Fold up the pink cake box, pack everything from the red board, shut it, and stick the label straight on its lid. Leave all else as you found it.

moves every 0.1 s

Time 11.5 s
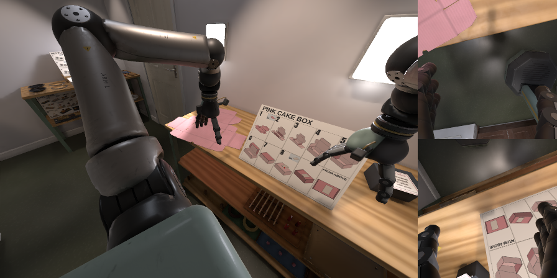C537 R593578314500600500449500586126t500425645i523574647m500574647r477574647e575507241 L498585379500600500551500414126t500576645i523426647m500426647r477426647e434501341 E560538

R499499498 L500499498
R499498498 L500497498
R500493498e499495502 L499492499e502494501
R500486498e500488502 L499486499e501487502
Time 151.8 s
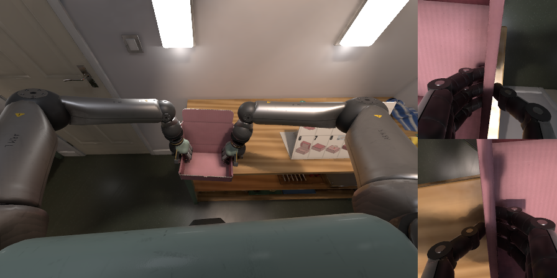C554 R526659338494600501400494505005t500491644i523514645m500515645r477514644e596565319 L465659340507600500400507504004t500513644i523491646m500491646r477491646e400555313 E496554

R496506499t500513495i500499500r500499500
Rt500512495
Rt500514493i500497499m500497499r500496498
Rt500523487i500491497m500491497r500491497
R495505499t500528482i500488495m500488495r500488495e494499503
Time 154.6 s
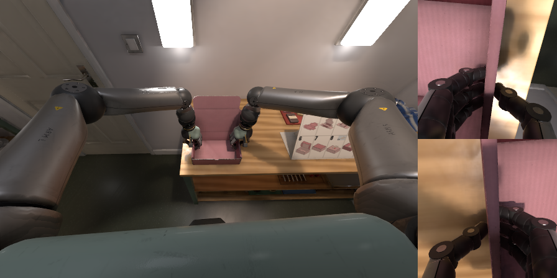C554 R538660361495600500400495498006t500493644i523517646m500517646r477517646e595559320 L477659359507600500400507498006t500515645i523491646m500491646r477491647e419555319 E496554

Ri500501500r500501500 Lt500500499i500499499
Rt500500499i500501500m500501500r500501500 Lt500500499i500499500m500499500r500499500
Rt500498499i500503500m500503500r500503500 Lt500502500i500497500m500497500r500497500
Rt500490500i500507500m500507500r500507500 Lt500507500i500492500m500492500r500491500
Rt500482501i500509501m500509501r500509501 Lt500511500i500488500m500488500r500488500
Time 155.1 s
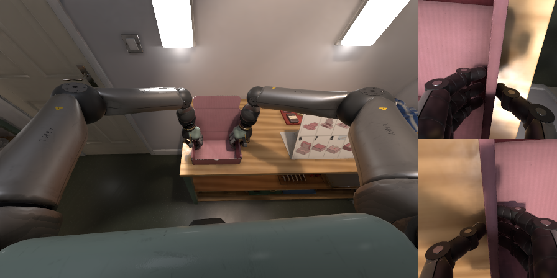C554 R538660361495600500400495498011t500490643i523519646m500519646r477519646e595559320 L477659359507600500400507498011t500517645i523489646m500488646r477488646e419555319 E496554

L499499499t500510499i500489500m500489500r500489500
Rt500490501i500503501m500503501r500503501 Lt500505500i500493501
Rt500497500 Lt500501500
Rt500499500i500499500m500499500r500499500
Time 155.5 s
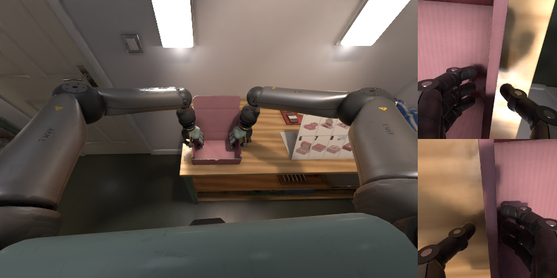C554 R538660361495600500400495498034t500475645i523526647m500526647r477526647e595559320 L477659359507600500400507498032t500526645i523477647m500476646r477476646e419555319 E496554

Ri500498500m500498500r500498500 Li500499500
Ri500497500m500497500r500497500
Rm500498500r500498500
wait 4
R500499498
hold
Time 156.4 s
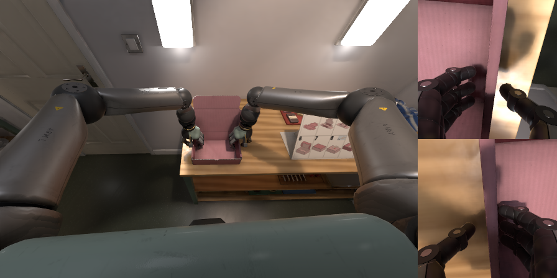C554 R538660360495600500400495498032t500474645i523524647m500524647r477524647e595559320 L477659359507600500400507498032t500526645i523476647m500476646r477476646e419555319 E496554

hold
hold
R500493497t500496500i500504500m500504500r500504500 L499484493t500504500i500496500m500496500r500496500
R500485495t500493500i500508500m500507500r500507500 L498468487
R499480493t500490500i500510500m500510500r500510500 L496457483501502499500
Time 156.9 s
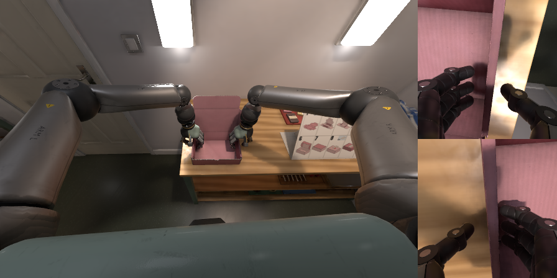C554 R538657359495600500400495498038t500472645i523527647m500527647r477527647e596558319 L477652357507600500400507498036t500528645i523474647m500474646r477474646e416552318 E496554

R499479491t500488500i500511500m500511500r500511500 L494456483501505498500
R500478491t500488500i500512500m500512500r500512500e503487500 L494468488501508498500
R500478491t500487500i500512500m500512500r500512500e503481499 L495484493501509498500
R501476491t500490500i500510500m500509500r500509500e504478499 L495491496501509497500
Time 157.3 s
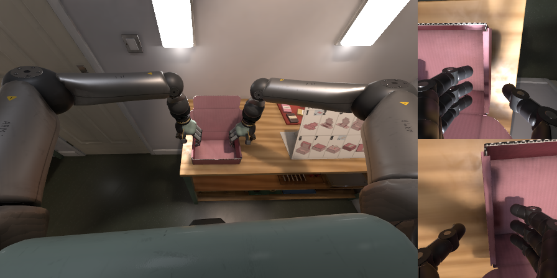C554 R538648356495600500400495498064t500459645i523540647m500541647r477541647e599552318 L475639352510599502401510508039t500530645i523472647m500472646r477472646e407544316 E496554

R503476490500502500500r500506500e506476497 L495490497502510497500
R508480487500506500500m500503500e507480494 L493489495503513496500
R513484485500509500500e511481491 L491487495505516495500
R516490485499511500500e512485490 L489487494506518495500
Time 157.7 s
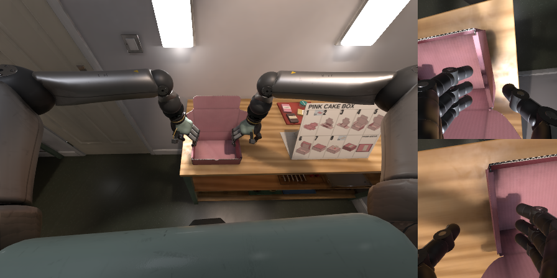C554 R541639351495600501400495506075t500453645i523546647m500546647r477546647e604542315 L472634351516599504405515528039t500530645i523472647m500472646r477472646e400542312 E496554

R516493487499512499500 L488484495506518496500
R517497486499512499500 L487486494505517496500
R520498485499511499500 L486485495505518495500
R521499484500511499500 L485483495505518495500e475490482
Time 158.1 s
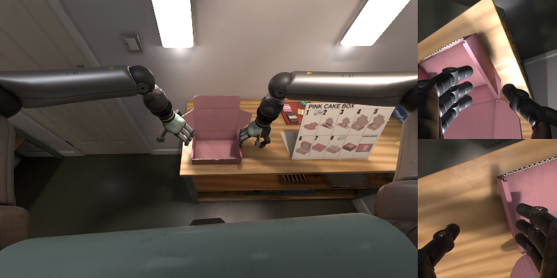C554 R549637346496600500403496523076t500453645i523546647m500546647r477546647e611540309 L467628349524597507417517554039t500530645i523472647m500472646r477472646e389539305 E496554

R521499484500511499500 L483482494505517495500
R521500483500511499500 L485484495504514496500
R521500484500512499500 L487488496503511497500
R522500485499512499500 L489489497502510497500
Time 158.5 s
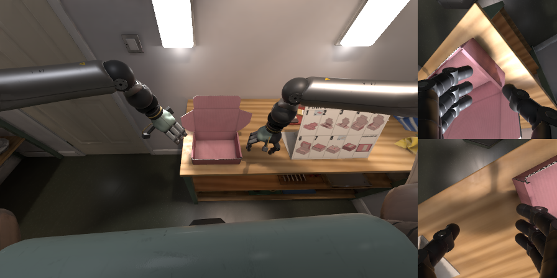C554 R558638340497600501407497538076t500453645i523546647m500546647r477546647e619541302 L461622348531595507431518570039t500530645i523472647m500472646r477472646e381536298 E496554

R521499486499511499500 L490490496502509497500
R519499487500510498500 L490490496502509497500
R516500487500509498500 L490490495502509497500
R513501486499508499500 L488490496502509498500
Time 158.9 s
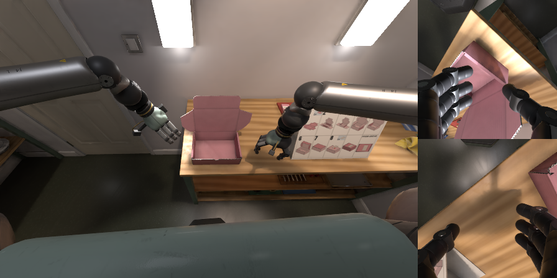C554 R567638334499600501416499554076t500453645i523546647m500546647r477546647e625543295 L456617346537593505444518581039t500530645i523472647m500472646r477472646e375535293 E496554

R511501487499508500500 L488490496502510498500
R507500492 L489490497503510498500
L489490497503509498500
R500500499500500499500 L489491497502509497500
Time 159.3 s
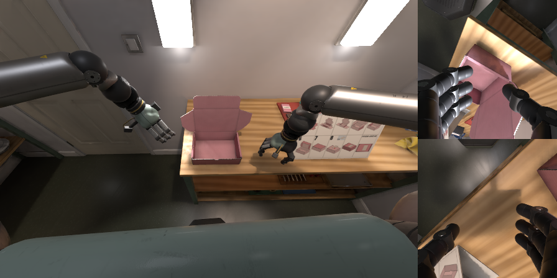C554 R570638331499600500420499559076t500453645i523546647m500546647r477546647e628544292 L452613345540592503456516589039t500530645i523472647m500472646r477472646e372534289 E496554

L489491497502510497500
L489490497503510498500
L490489496503509498500
L490489495502509497500
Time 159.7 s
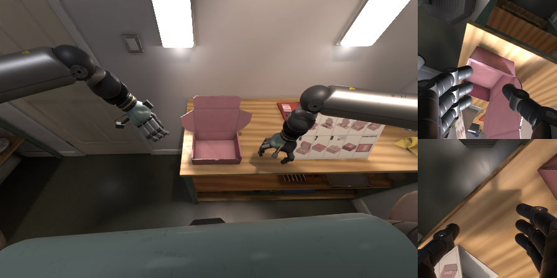C554 R570639331500600500420500560076t500453645i523546647m500546647r477546647e628544292 L448610344543590501469514594039t500530645i523472647m500472646r477472646e369534285 E496554

L490490495502509497500
L491489496503509497500
L491488496503509497500
L491489495503509497500
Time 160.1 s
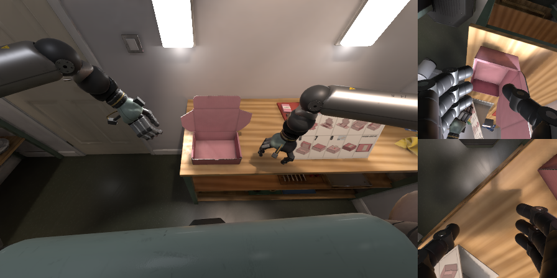C554 R570639331500600500420500560076t500453645i523546647m500546647r477546647e628544292 L443605342548588498484511598039t500530645i523472647m500472646r477472646e367533281 E496554

L491490495503509497500
L494493497502505498500
hold
R500499499
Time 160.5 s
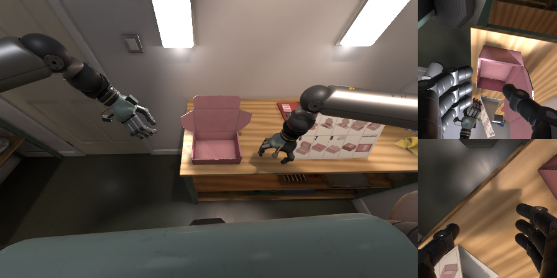C554 R570638331500600500420500560076t500453645i523546647m500546647r477546647e628544292 L441602341550586496492509599039t500530645i523472647m500472646r477472646e365532279 E496554

L501500499
hold
hold
hold
L501499498
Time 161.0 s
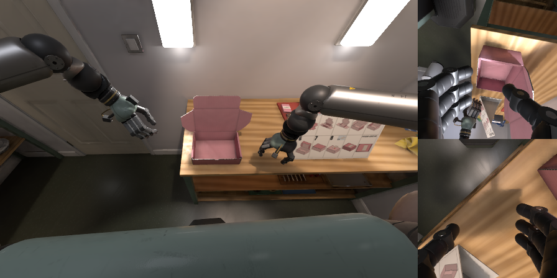C554 R570638331500600500420500560076t500453645i523546647m500546647r477546647e628544292 L441602341550586496492509599039t500530645i523472647m500472646r477472646e365533279 E496554

hold
hold
hold
B500498502
B498490510
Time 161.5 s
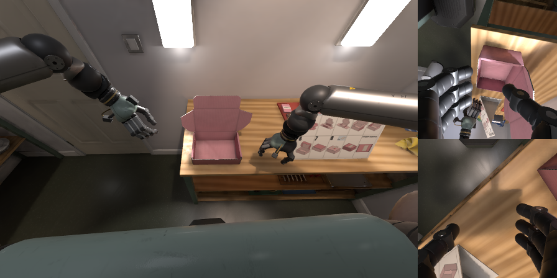C554 R571638331500600500420500560076t500453645i523546647m500546647r477546647e628544292 L441602341550586496492509599039t500530645i523472647m500472646r477472646e366533279 E496554

B496480521
B495470532
B494460541
L504498499 B493452549
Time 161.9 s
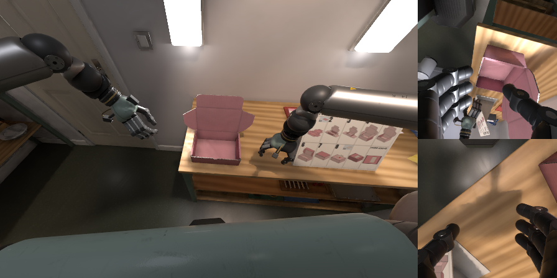C554 R571638330500600500420500560076t500453645i523546647m500546647r477546647e629544292 L442602341551586496492509599039t500530645i523472647m500472646r477472646e367532279 E496554

B492445556
B492439563
B492437565
B492434569
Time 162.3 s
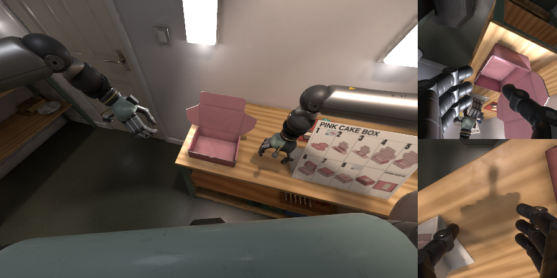C554 R570638331500600500420500560076t500453645i523546647m500546647r477546647e628544293 L441602341550586496492509599039t500530645i523472647m500472646r477472646e366533279 E496554

B492433569
B492434568
B492438564
B492443560
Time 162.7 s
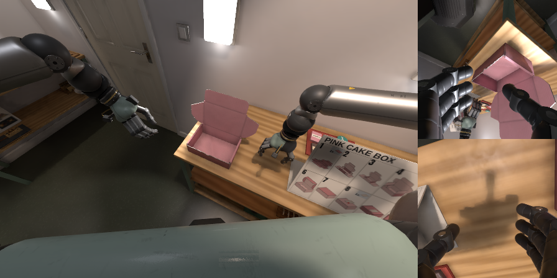C554 R570639331500600500420500560076t500453645i523546647m500546647r477546647e625544290 L441602342550586496492509599039t500530645i523472647m500472646r477472646e363533283 E496554

B493450552
B494458543
B495467535
B496477525
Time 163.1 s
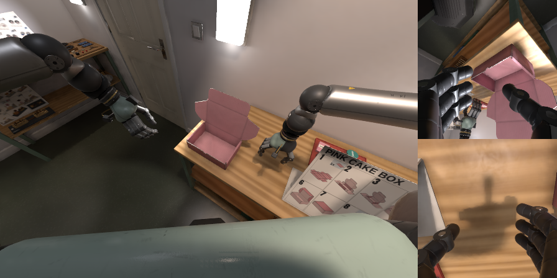C554 R570639331500600500420500560076t500453645i523546647m500546647r477546647e626544293 L441602341550586496492509599039t500530645i523472647m500472646r477472646e365533279 E496554

B497488514
hold
hold
hold
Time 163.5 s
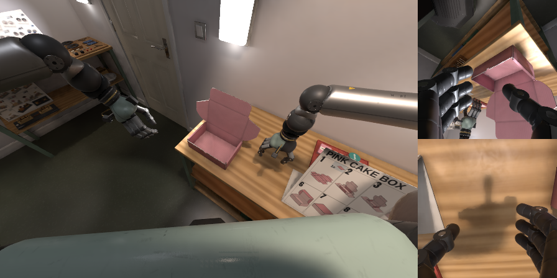C554 R570638331500600500420500559076t500453645i523546647m500546647r477546647e628543293 L441602341550586496492509599039t500530645i523472647m500472646r477472646e366533279 E496554

hold
hold
R518501507
R534501516500499500500
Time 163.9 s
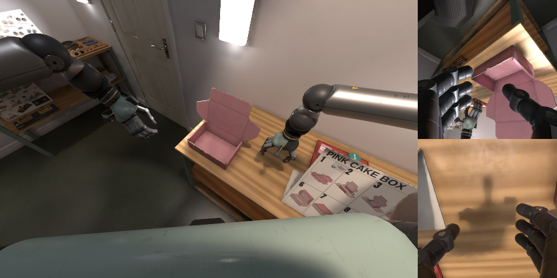C554 R573639332500600500420500559076t500453645i523546647m500546647r477546647e628544291 L441602341550586496492509599039t500530645i523472647m500472646r477472646e366532279 E496554

R543502520
R546502521
R547502522501499500500
R547502521e503499494
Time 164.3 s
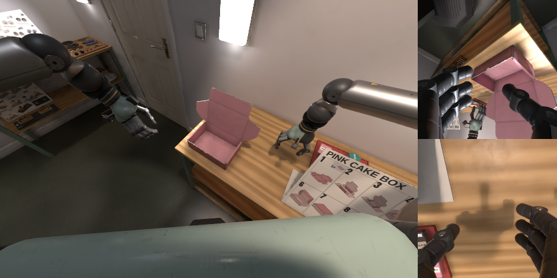C554 R595640343500600500419500558076t500453645i523546647m500546647r477546647e632545285 L441602341550586496492509599039t500530645i523472647m500472646r477472646e365533279 E496554

R549503516500499500500
R550503510
R549504500501499499500
R550504492501499499500
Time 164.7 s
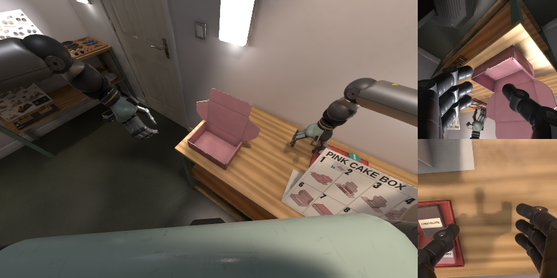C554 R617642346500600500418500557076t500453645i523546647m500546647r477546647e635546280 L441602341550586496492509599039t500530645i523472647m500472646r477472646e365533279 E496554

R548504484
R547504479500499500500
R544506477500498500500
R541509478
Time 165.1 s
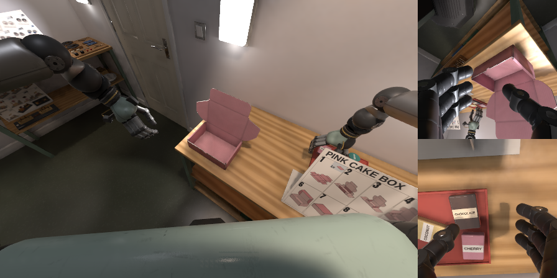C554 R637645338499600500417499555076t500453645i523546647m500546647r477546647e639549270 L441602341550586496492509599039t500530645i523472647m500472646r477472646e365533279 E496554

R532516482
R521520488
R510514494
hold
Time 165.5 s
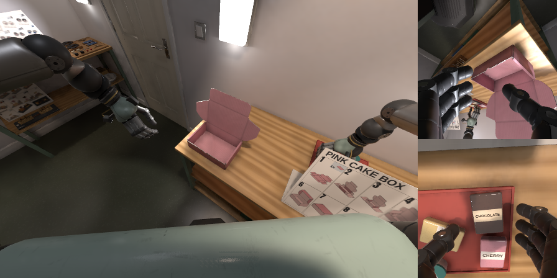C554 R645652333499600500417499555076t500453645i523546647m500546647r477546647e640551266 L441602341550586496492509599039t500530645i523472647m500472646r477472646e365533279 E496554

hold
R498498499501500499500
hold
hold
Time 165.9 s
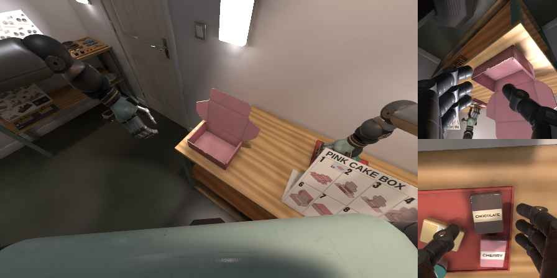C554 R645652333500600500417500555076t500453645i523546647m500546647r477546647e640551266 L441602341550586496492509599039t500530645i523472647m500472646r477472646e365533279 E496554

hold
hold
R499498500
hold
hold
R499499499
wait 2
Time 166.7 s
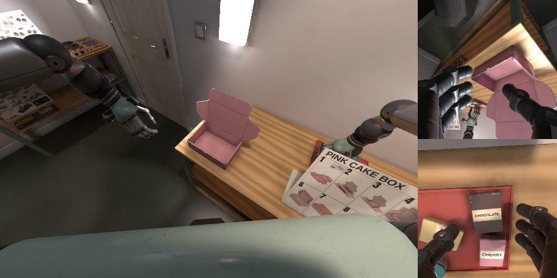C554 R645652334500600500417500555076t500453645i523546647m500546647r477546647e640551266 L441602341550586496492509599039t500530645i523472647m500472646r477472646e365533279 E496554

R500512499500499500500t500502500i500497500m500498500r500497500
R501524499t500505500i500498500r500498500
R501525499500499500500t500502500i500499500m500499500r500499500
R500519500t500502500i500499500m500499500r500499500
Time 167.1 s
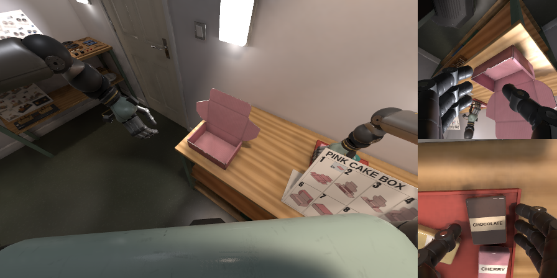C554 R645661334500600500416500554072t500455645i523545647m500545647r477545647e639552269 L441602341550586496492509599039t500530645i523472647m500472646r477472646e365533279 E496554

R500510499t500499500m500499500
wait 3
Ri500499500
hold
Rt500504500i500497500m500497500r500497500
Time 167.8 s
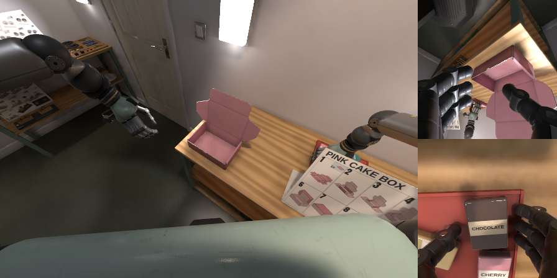C554 R646663334500600500416499554072t500455645i523544647m500544647r477544647e639553270 L441602341550586496492509599039t500530645i523472647m500472646r477472646e365533279 E496554

Rt500505500i500495500m500495500r500495500
Rt500505500
Rt500505500i500495500m500495500r500495500
Rt500505500i500495500m500495500r500495500
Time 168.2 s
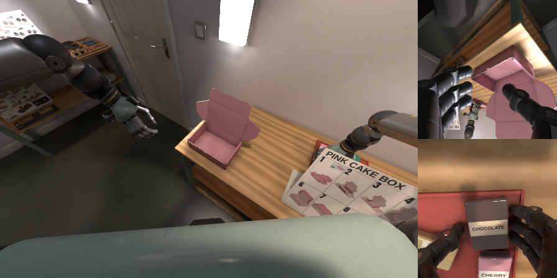C554 R646663334500600500416500554061t500460645i523539647m500539647r477539647e639553270 L441602341550586496492509599039t500530645i523472647m500472646r477472646e365533279 E496554

Rt500505500i500495500m500495500r500495500
Rt500505500i500495500m500495500r500495500
Rt500505500i500495500m500495500r500495500
R499499499t500505500i500495500m500495500r500495500
Rt500499500i500494500m500495500r500499500
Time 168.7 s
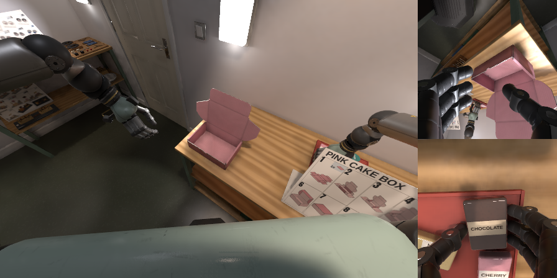C554 R646663334500600500416500554052t500464645i523534647m500534647r477534647e639553270 L441602341550586496492509599039t500530645i523472647m500472646r477472646e365533279 E496554

R499492499t500504499i500498499m500498499r500498499
R499479498t500509498i500497499m500497499r500496499
R499469498t500514497i500497499m500496499r500495499
R500465498i500496499
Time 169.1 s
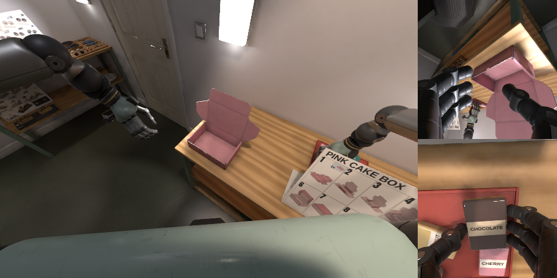C554 R645657334500600500416500554050t500465645i523533647m500533647r477533647e640552266 L441602341550586496492509599039t500530645i523472647m500472646r477472646e365533279 E496554

R500473498t500512498i500494499m500495499r500494499
R499487499m500494499
Rt500511498
hold
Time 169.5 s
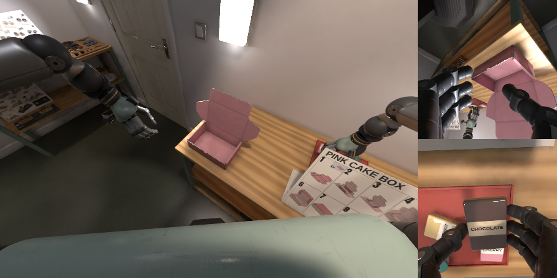C554 R646649334500600501416499554049t500466644i523533647m500533647r477533647e640551265 L441602341550586496492509599039t500530645i523472647m500472646r477472646e365533279 E496554

hold
R481494507
R463490517500501500500
R454489522
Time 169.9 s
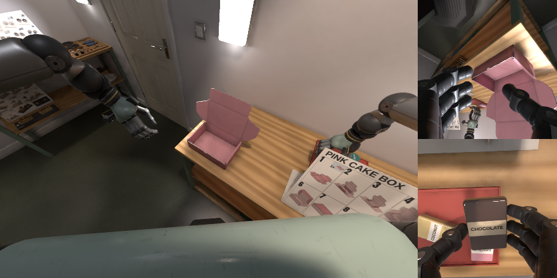C554 R638647338500600501416499554049t500466644i523533647m500533647r477533647e639550268 L441602341550586496492509599039t500530645i523472647m500472646r477472646e365533279 E496554

R451490521500501500500
R449490518500501500500
R449490513500501500500
R449490504500501500500e491495520
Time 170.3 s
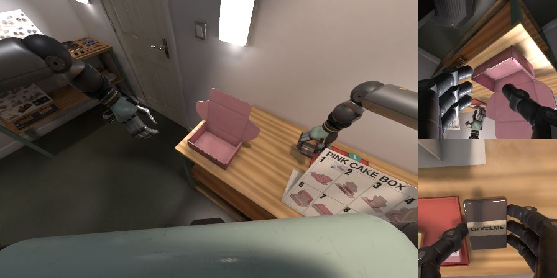C554 R617643345500600500417500556049t500466644i523533647m500533647r477533647e636549278 L441602341550586496492509599039t500530645i523472647m500472646r477472646e365533279 E496554

R446491496500501501500e493494517
R446493489500501501500
R448496483
R449496480500501500500e492496515 Le501500501
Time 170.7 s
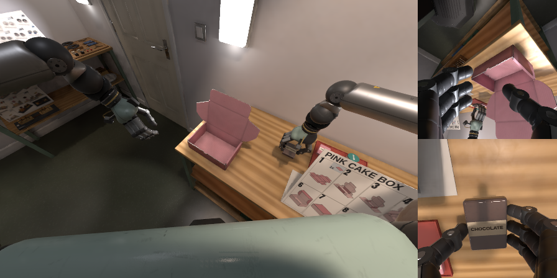C554 R594642342500600500418500557049t500466644i523533647m500533647r477533647e633549284 L441604341550586496492509599039t500530645i523472647m500472646r477472646e365533279 E496554

R450495480e489492518
R449495483e485487524
R447497486e480487530
R446498491499501501500e474490535
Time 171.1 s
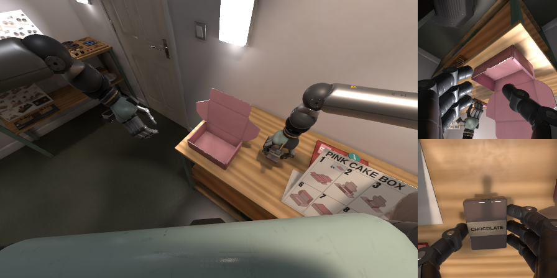C554 R571639334500600501418500557049t500466644i523533647m500533647r477533647e627543294 L441602341550586496492509599039t500530645i523472647m500472646r477472646e365532279 E496554

R445500494
R444499498
R445499503e455489539
R447498511e453486536
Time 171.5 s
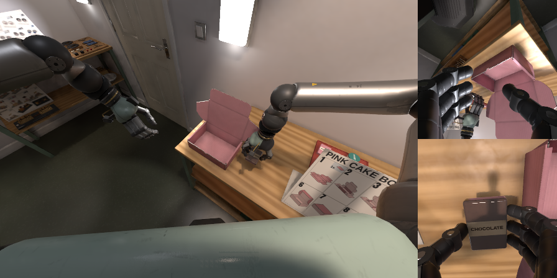C554 R547639334500600499419500558049t500466644i523533647m500533647r477533647e611540310 L441602341550586496492509599039t500530645i523472647m500472646r477472646e365532279 E496554

R451498518e453493531
R453499523
R458500528
R461500532501501500500
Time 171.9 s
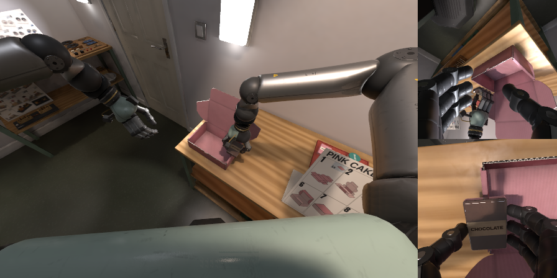C554 R527639344500600499419500558049t500466644i523533647m500533647r477533647e591538322 L441602341550586496492509599039t500530645i523472647m500472646r477472646e366532279 E496554

R460499535
R460499535
R460501534e448504512
R463506532e450504508
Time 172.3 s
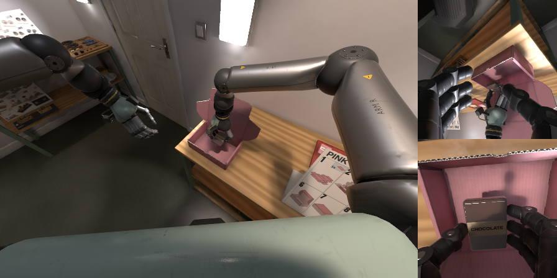C554 R509640359500600499419501559049t500466644i523533647m500533647r477533647e570540328 L441602341550586496492509599039t500530645i523472647m500472646r477472646e366532278 E496554

R467512529
R479524520
R491534510
R500539502
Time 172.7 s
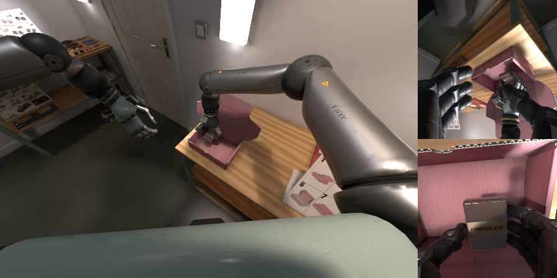C554 R499649368500600499419501559049t500466644i523533647m500533647r477533647e555547330 L441602341550586496492509599039t500530645i523472647m500472646r477472646e366532278 E496554

R502536500
R501528498
R501519498
R501509499
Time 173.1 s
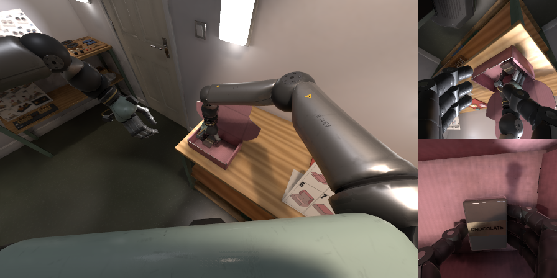C554 R499662369500600500419500559049t500466644i523533647m500533647r477533647e552555329 L441602341550586496492509599039t500530645i523472647m500472646r477472646e366532278 E496554

R501502499
hold
hold
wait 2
R503499498
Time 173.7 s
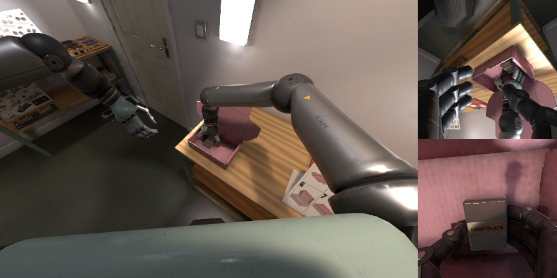C554 R499663369500600500419500559049t500466644i523533647m500533647r477533647e552556329 L441602341550586496492509599039t500530645i523472647m500472646r477472646e366532278 E496554

hold
hold
hold
Rt500506499i500497499m500497499r500496499
Rt500501500i500499500m500499500r500499500
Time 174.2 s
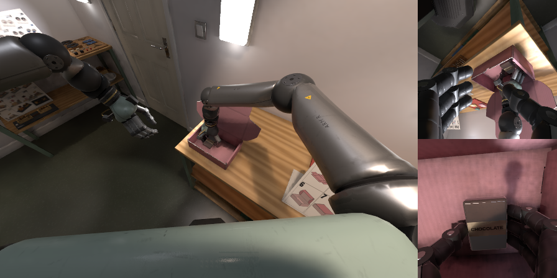C554 R499663368500600500419500559050t500466644i523533647m500533647r477533647e553555329 L441602341550586496492509599039t500530645i523472647m500472646r477472646e366532278 E496554

Rt500499500i500501500m500501500r500501500
hold
Rt500499500i500501500m500501500r500501500
Ri500502500m500502500r500502500
Rt500496500i500505500m500505500r500505500
